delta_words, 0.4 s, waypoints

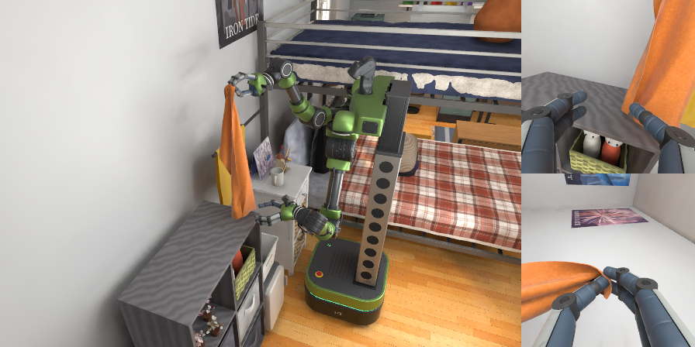R -114 435 1290, -75 -25 -61, 20 -97 16, 0, tips 0 -5 145, 12 2 147, -12 3 147. L -31 920 1139, -98 13 16, 15 -3 99, 59, tips 0 39 146, 12 -38 147, -12 -38 147. Camera 1985, -2 54 84, 100 3 0

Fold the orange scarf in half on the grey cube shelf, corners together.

R right 0t500531478i500474484m500472483 L open 1t500501500i500500500m500499500
